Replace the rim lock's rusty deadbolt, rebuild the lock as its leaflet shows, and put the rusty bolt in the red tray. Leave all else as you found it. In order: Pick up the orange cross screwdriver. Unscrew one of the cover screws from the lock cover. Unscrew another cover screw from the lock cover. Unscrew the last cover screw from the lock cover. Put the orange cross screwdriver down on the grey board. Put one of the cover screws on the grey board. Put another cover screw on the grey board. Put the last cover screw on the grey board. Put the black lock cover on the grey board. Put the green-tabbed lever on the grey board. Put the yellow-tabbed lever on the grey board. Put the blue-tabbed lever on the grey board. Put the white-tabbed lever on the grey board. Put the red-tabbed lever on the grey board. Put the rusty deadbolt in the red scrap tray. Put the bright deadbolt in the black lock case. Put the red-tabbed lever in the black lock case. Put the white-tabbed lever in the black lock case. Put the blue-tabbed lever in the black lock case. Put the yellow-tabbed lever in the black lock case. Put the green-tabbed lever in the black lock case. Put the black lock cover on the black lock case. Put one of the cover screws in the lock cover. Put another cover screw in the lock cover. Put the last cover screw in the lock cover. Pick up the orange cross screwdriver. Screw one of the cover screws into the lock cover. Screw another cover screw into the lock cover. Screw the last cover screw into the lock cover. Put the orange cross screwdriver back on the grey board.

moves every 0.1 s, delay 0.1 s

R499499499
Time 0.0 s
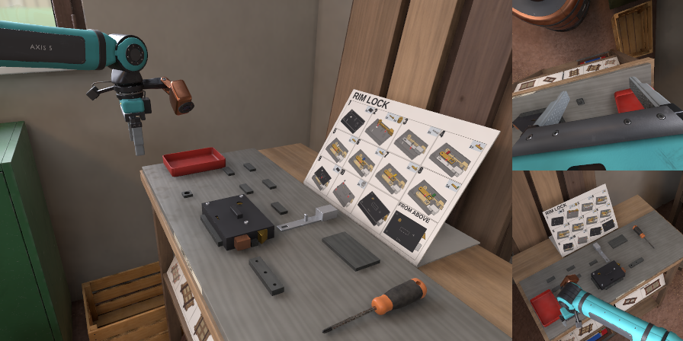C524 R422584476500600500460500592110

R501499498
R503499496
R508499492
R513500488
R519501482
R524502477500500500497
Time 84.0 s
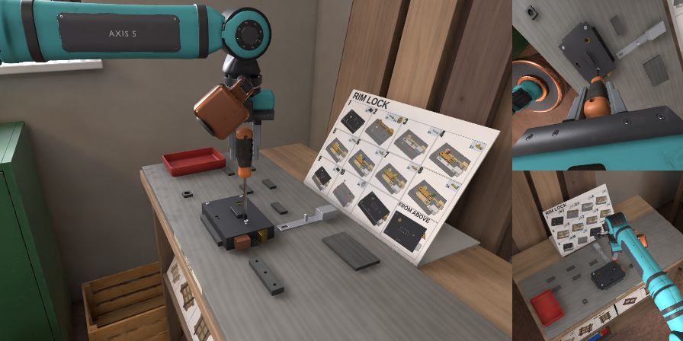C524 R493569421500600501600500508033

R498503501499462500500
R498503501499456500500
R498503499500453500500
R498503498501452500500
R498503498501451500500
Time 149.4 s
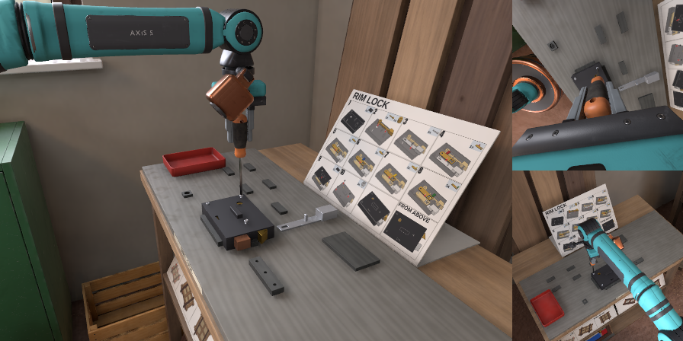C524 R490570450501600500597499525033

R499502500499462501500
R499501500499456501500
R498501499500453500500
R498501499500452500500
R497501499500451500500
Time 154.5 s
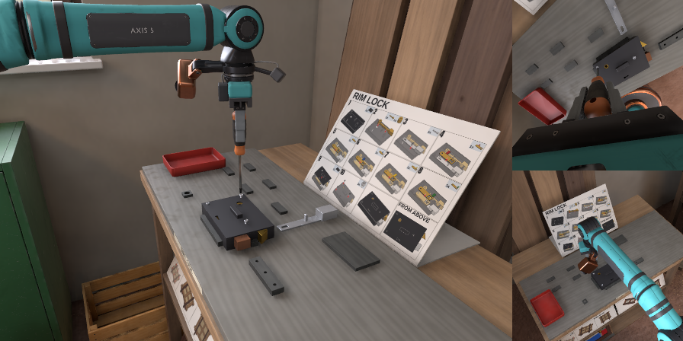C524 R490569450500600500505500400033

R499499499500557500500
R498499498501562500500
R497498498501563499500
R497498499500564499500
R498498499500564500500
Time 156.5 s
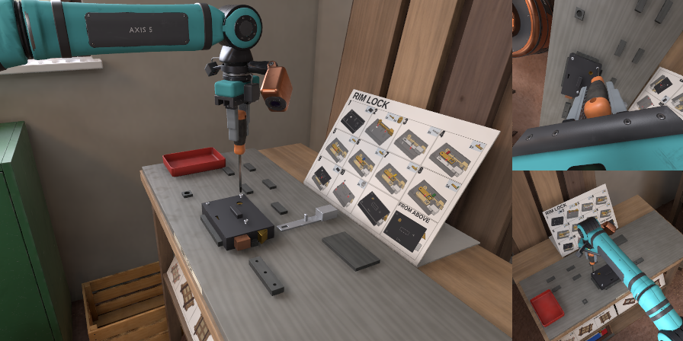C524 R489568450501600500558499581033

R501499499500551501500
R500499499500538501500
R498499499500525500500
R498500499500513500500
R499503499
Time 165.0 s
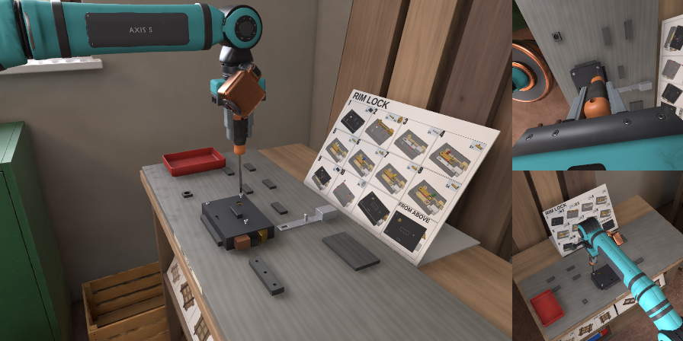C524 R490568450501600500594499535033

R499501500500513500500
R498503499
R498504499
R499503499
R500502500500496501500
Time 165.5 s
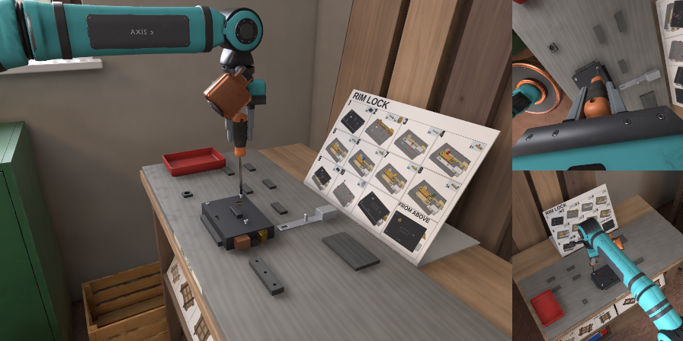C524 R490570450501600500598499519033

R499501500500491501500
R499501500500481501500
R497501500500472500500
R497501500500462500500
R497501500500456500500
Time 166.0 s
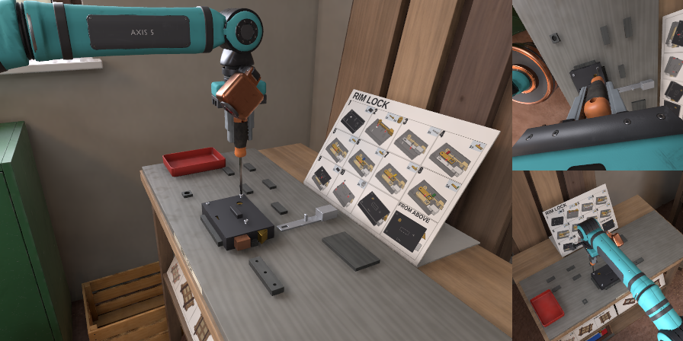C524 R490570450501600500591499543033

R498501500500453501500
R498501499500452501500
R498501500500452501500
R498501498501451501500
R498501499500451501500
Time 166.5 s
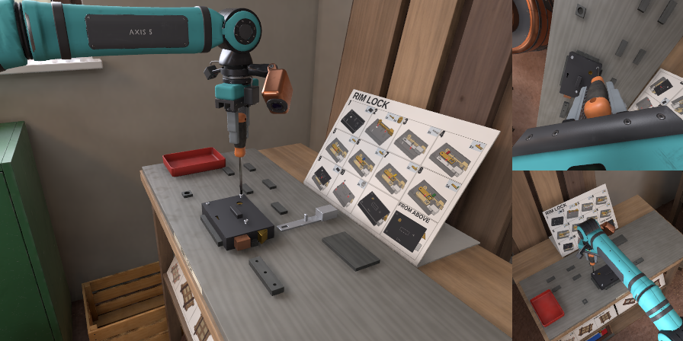C524 R489570450501600499541500591033

R498501498501451501500
R498501499500452501500
R498501499500452501500
R498501499500452501500
R499501499500451502500
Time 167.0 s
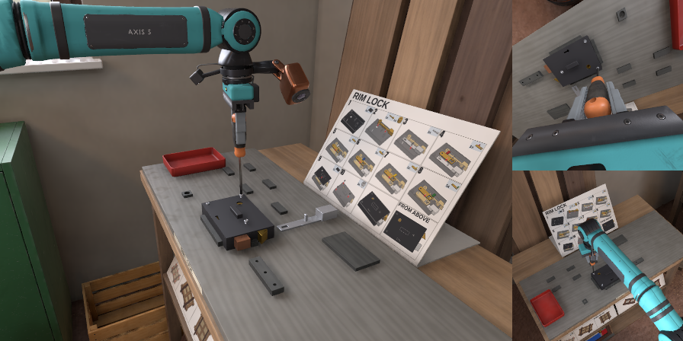C524 R489570450501600500469500595033

R499501499500451502500
R499501499500451502500
R498501499500452501500
R498501499500452501500
R500501499500452502500
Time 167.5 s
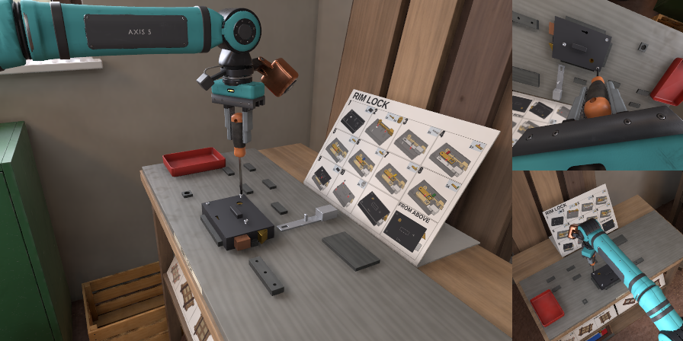C524 R489570450501600500413501549033

R500502499500451502500
R500502499500451502500
R499502499500451501500
R499502499500452501500
R499502499500452501500
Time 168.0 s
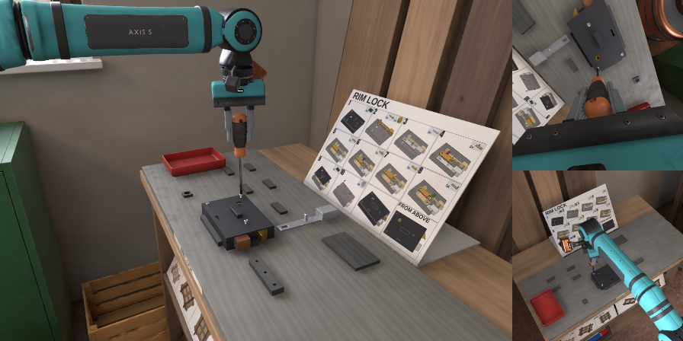C524 R489570450501600500403501477033

R499502498500452501500
R499501500499451501500
R500501499499451501500
R500502500499451501500
R500502500499452501500
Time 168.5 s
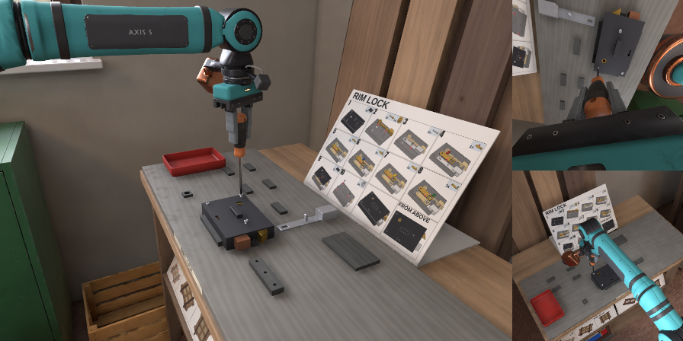C524 R490570450501600500443501418033

R500502500499453501500
R500502500499456501500
R499502500499461501500
R498502498500471500500
R498502498500480500500
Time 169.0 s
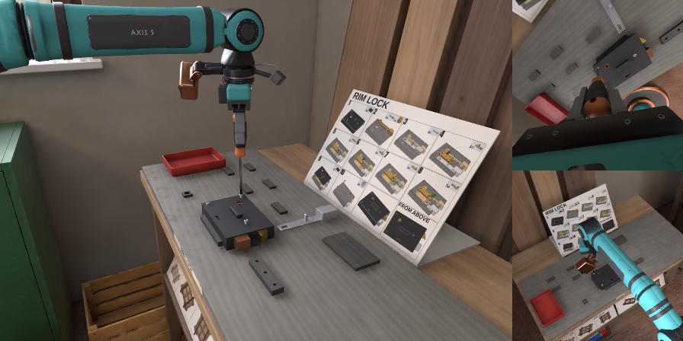C524 R490570450500600500506500400033

R499502500499489501500
R499502499499495501500
hold
hold
hold
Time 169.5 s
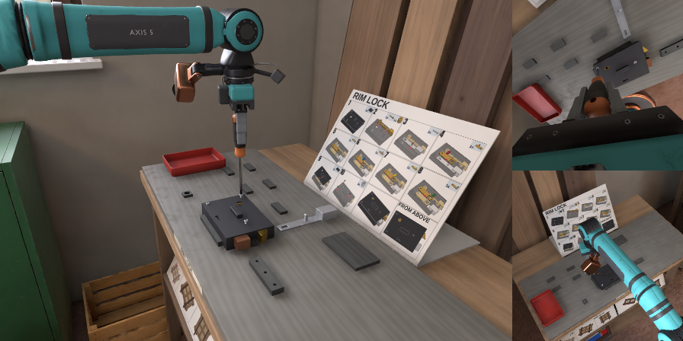C524 R490570450501600501519501402033

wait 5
R499498499
R499495499
R499491499
R499487498
R499487498
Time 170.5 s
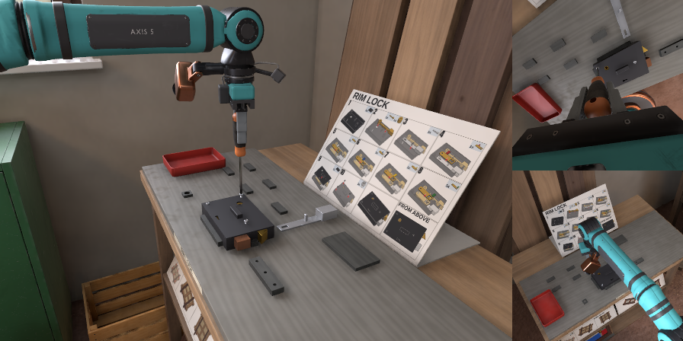C524 R490569450500600500519500402033

R499490499500501500500
R499494499500504500500
R498496499500509500500
R497498498500518500500
R495498498500527500500
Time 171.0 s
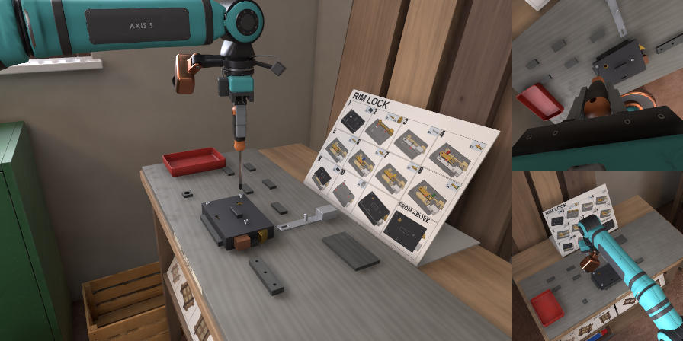C524 R490566449500600500514500401033

R494498498500536500500
R494498497500542500500
R494499497500545500500
R494500497500546500500
R493500496501546500500
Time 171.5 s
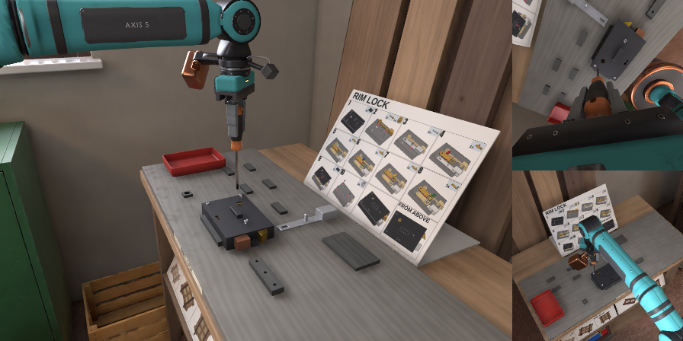C524 R488565448500600500461499408033

R492499496501546499500
R492498497500546499500
R493498497500547500500
R493498498500547500500
R494498498500547500500
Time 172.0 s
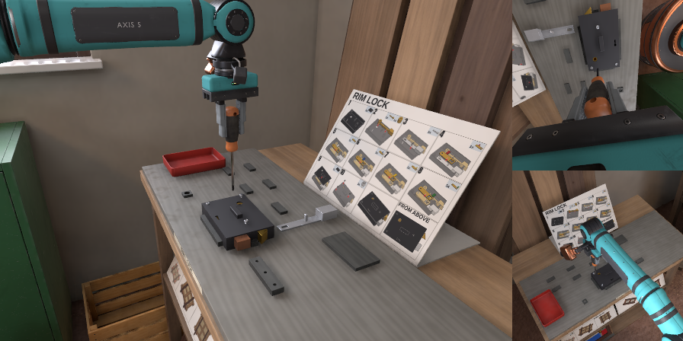C524 R485566447500600500410500456033

R492497498500546499500
R492498498500546499500
R492498498500546499500
R494498498500547500500
R494498498500547500500
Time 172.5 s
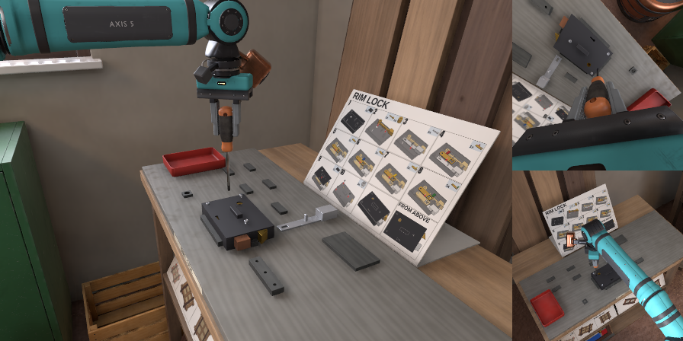C524 R482565447500600500403500526033

R493498498500547500500
R493498497500546500500
R494499496500546500500
R495499496500547500500
R494499497500547500500
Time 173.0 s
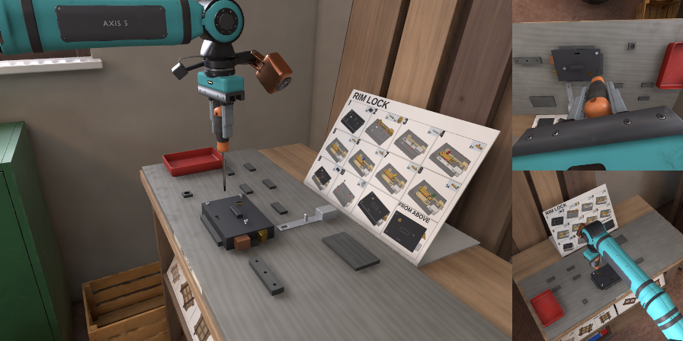C524 R480565446500600500445500583033

R494498499499547500500
R494499499499546500500
R494499499499547500500
R494499497500547500500
R493498497500547500500
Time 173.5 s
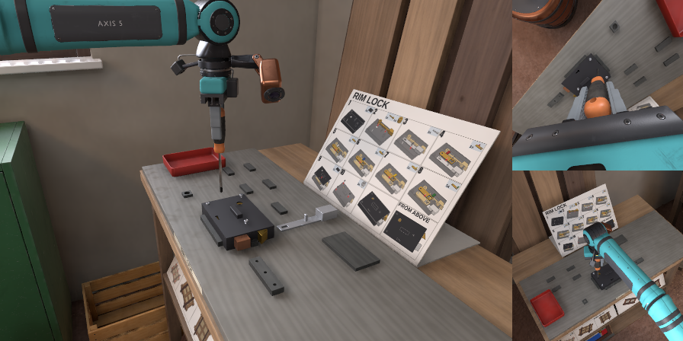C524 R478565445500600500514500599033

R493499497500546500500
R493499497500546500500
R494499497500547500500
R495498497500547500500
R495498497500547500500
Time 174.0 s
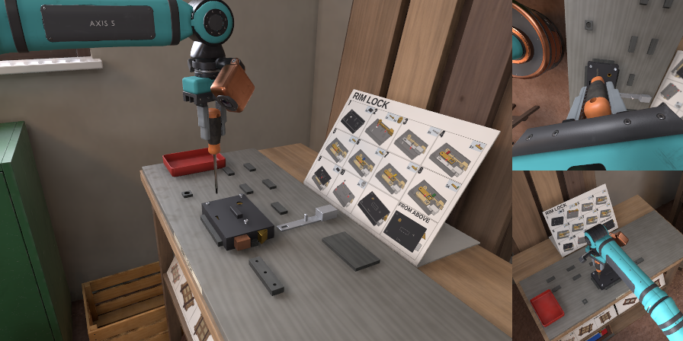C524 R475565444500600500576500565033

R494499496500546500500
R494499496500546500500
R494499497500547500500
R494499497500547500500
R495498497500547501500
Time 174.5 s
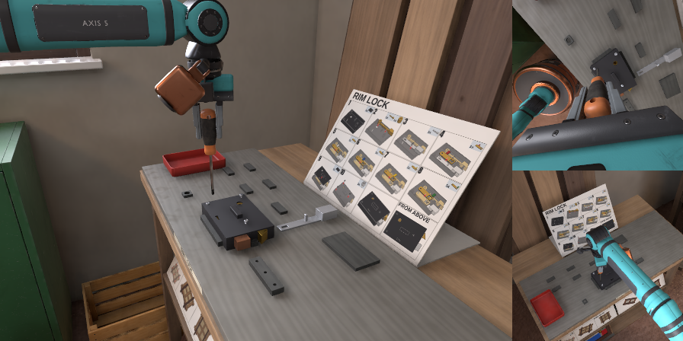C524 R473565442501600500600499499033

R495498497500546501500
R494498498500542500500
R494498498500536500500
R495498497501527500500
R497499497501518500500
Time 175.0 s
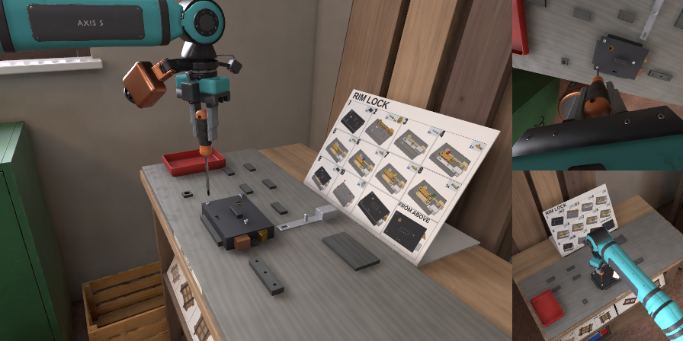C524 R471565441500600499577499437033

R498502497501510500500
R499505499500504500500
R500507499
R500508500
R500506500500500500500
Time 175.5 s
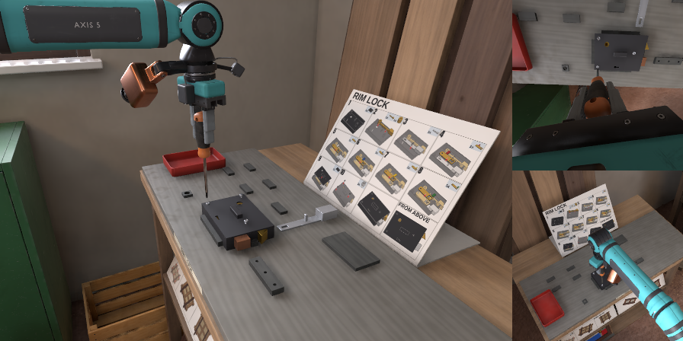C524 R471567441500600500566500424033

R499504500
hold
hold
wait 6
R499501500
R499503500
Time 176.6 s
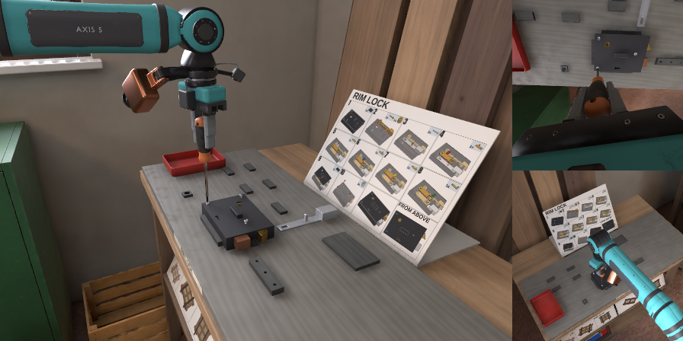C524 R471569441500600500566500424033

R499505500
R500504500
R500502500500497500500
R500502500500492500500
R499502500500483500500
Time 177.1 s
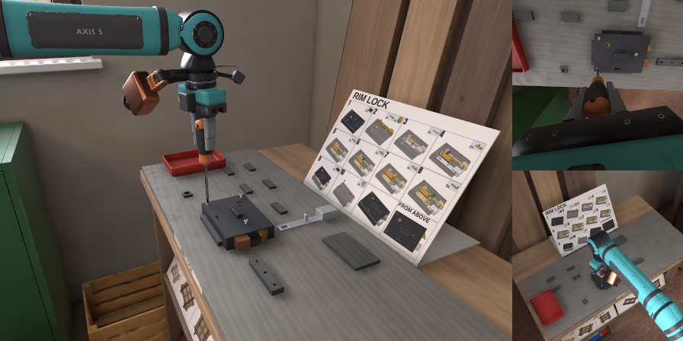C524 R471571441500600500566500425033

R499502499501474500500
R499502500500465500500
R499502500500459500500
R499502500500456500500
R498502500500455500500
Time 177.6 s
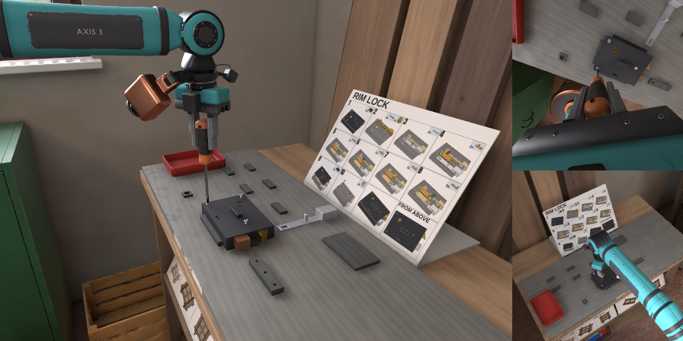C524 R471571441500600500590500457033

R498502500500455500500
R498502500500455500500
R498502500500455500500
R497502500500455500500
R497501500500455500500
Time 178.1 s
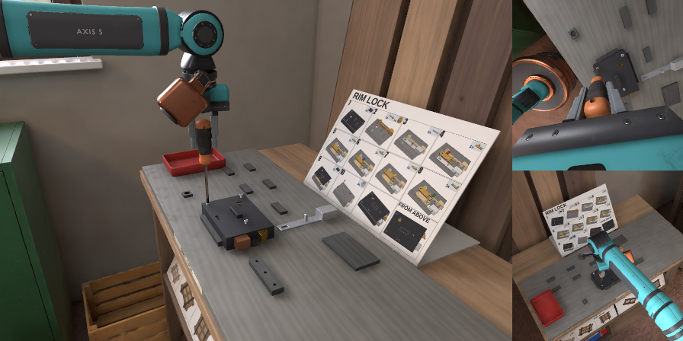C524 R471571441500600500597500524033

R497501499501455500500
R498501499501455501500
R498501499501456501500
R498501500500456501500
R498501500500455501500
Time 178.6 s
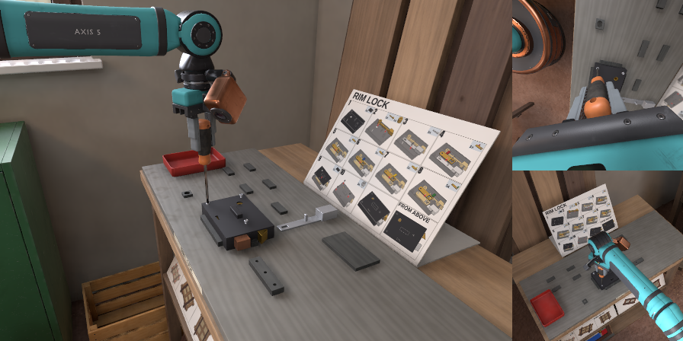C524 R470571441501600500560500580033

R498501500500455501500
R498501498501455501500
R498501498501455501500
R498501498501455501500
R498501500500455501500
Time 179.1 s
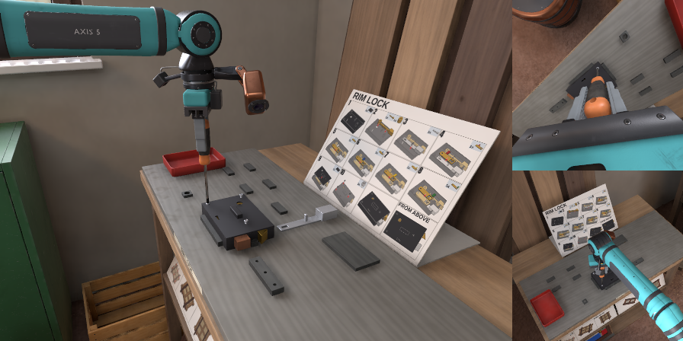C524 R470571441501600500495500600033

R498501500500455501500
R498501500500455501500
R498501498501455501500
R499501498501455502500
R499501498501455502500
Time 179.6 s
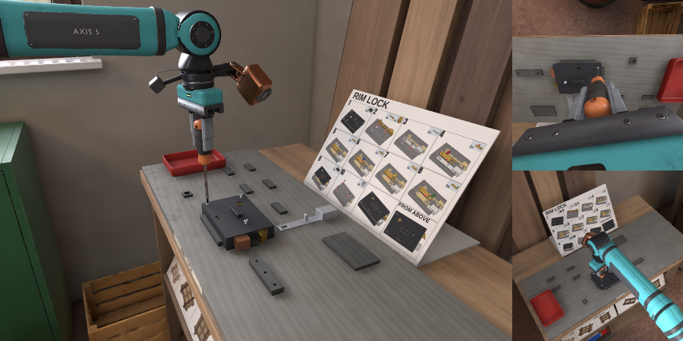C524 R470571441501600500433501574033

R499501499500455502500
R498501499500455501500
R498501499500455501500
R498501499500456501500
R500501499500456502500
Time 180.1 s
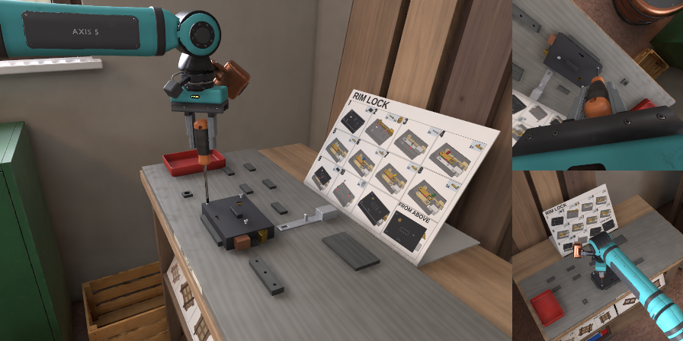C524 R470571440501600500401501514033

R500501498500455502500
R500501498500455502500
R498501500499455501500
R499501500499455501500
R499502500499455501500
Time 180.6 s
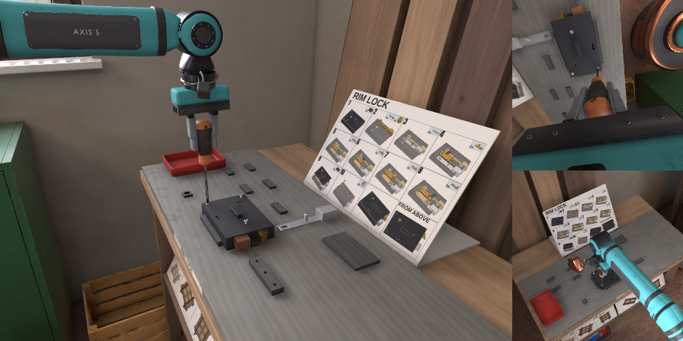C524 R470571440501600501414501449033

R499502499500455501500
R499502499500455501500
R499502500499455501500
R499502500499456501500
R499502500499460501500
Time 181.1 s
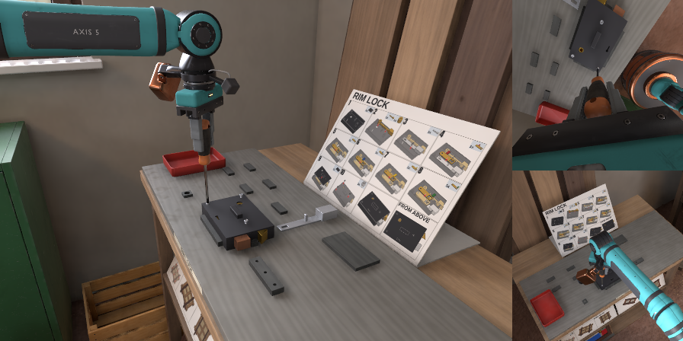C524 R470571440501600501466501406033

R498501501499465501500
R499501501499473501500
R499501501499482501500
R499501499500490501500
hold
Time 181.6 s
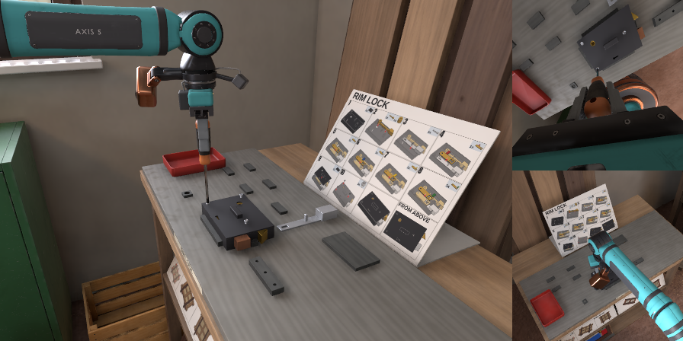C524 R471571441501600500515500401033

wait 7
R498499499
R498497499
R498495500
R499493499500501501500
R499494499500505501500
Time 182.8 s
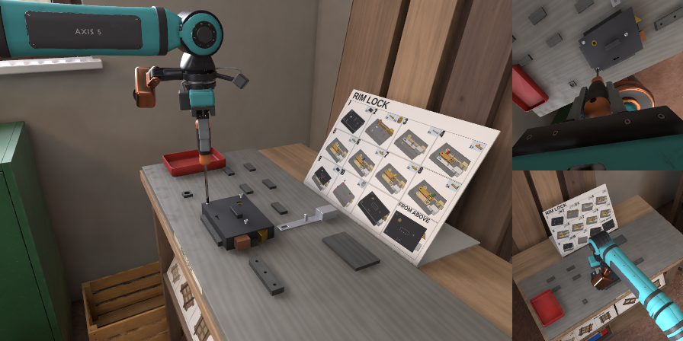C524 R471570441501600500519500402033

R500497499500512500500
R500499499500525500500
R499499499500538500500
R499499499500550500500
R498498499500557500500
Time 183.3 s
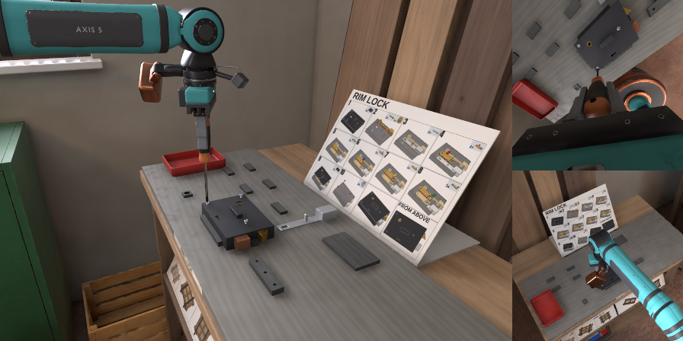C524 R471569440500600500492500400033

R498498499500561500500
R497498500500563499500
R498499499500564499500
R498499499500564499500
R498498498501564499500
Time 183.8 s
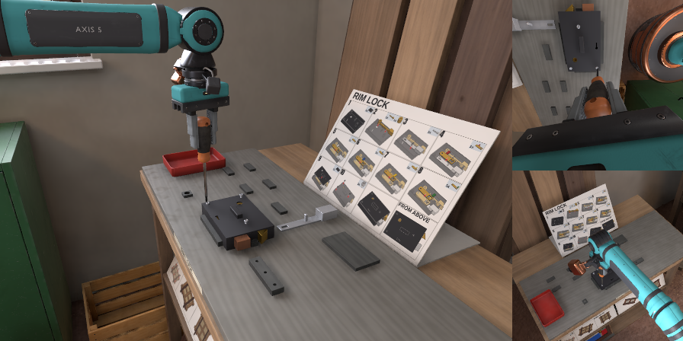C524 R470569440499600499416499446033

R497498498501564499500
R499498500500564500500
R499499500500564500500
R499499501500563500500
R497499500500563499500
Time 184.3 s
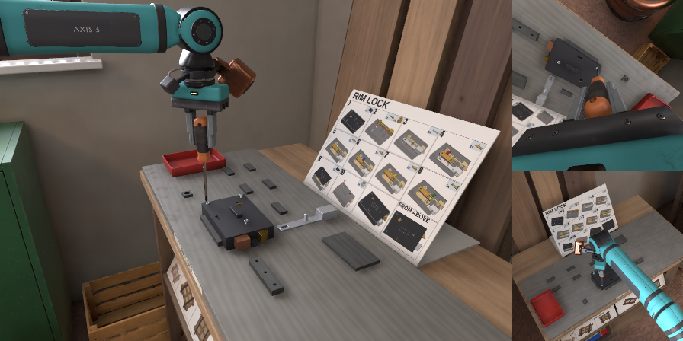C524 R470569440499600500409499541033

R498498500500564500500
R499499502499564500500
R500499502499564500500
R500499502499564500500
R499498500500564500500
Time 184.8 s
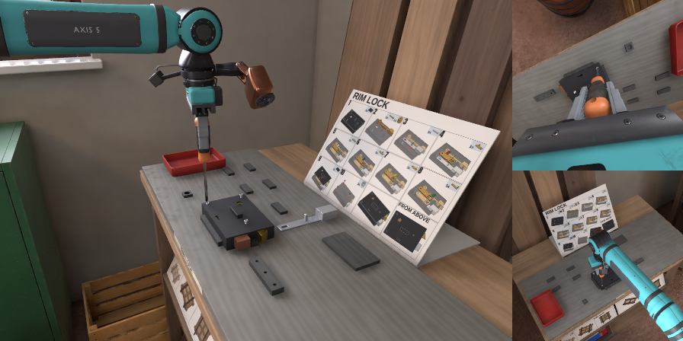C524 R470569441500600500483500599033

R499498500500564500500
R499498500500563500500
R500498500500562500500
R500498500500558500500
R501498500500551501500
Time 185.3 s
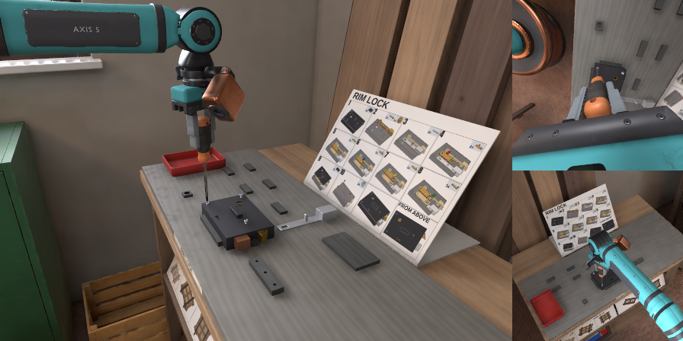C524 R470569441501600501573499569033

R500498500500538501500
R500499500500525501500
R499501500500513500500
R499503500500506500500
R499505500
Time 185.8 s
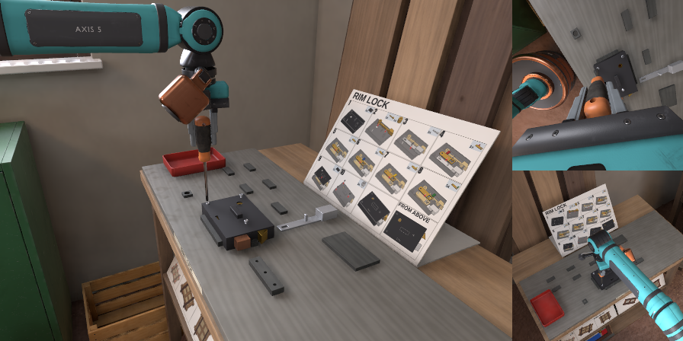C524 R470569441500600500598500520033

R499504500500500500500
R499504500500496500500
R499504500500490500500
R499504500500481500500
R499504499500471500500
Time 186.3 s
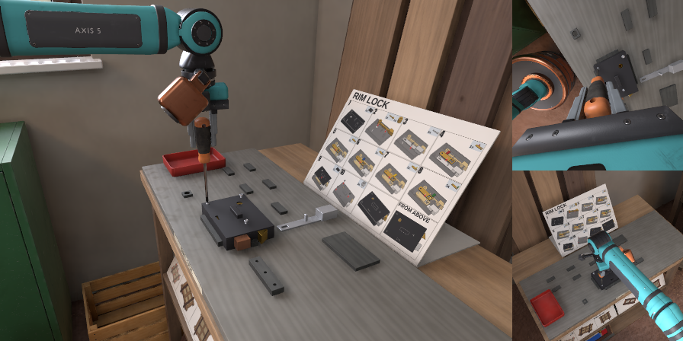C524 R470570441500600500597500523033

R499504499500462500500
R500504499500456500500
R500504500500453500500
R500504500500452500500
R499504499501452499500
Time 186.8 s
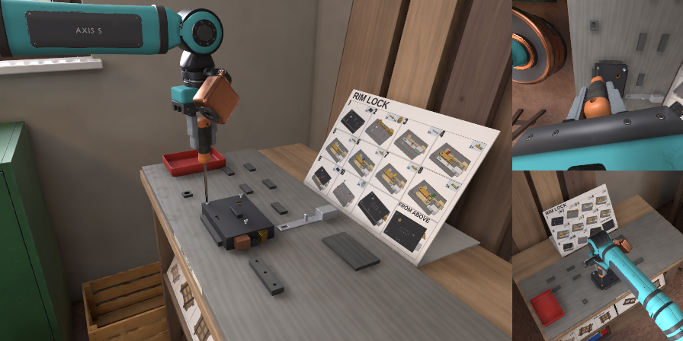C524 R470570441500600500571500571033

R498504499501451499500
R498504500501451499500
R500504500501451500500
R500504500501451500500
R500504499502451500500
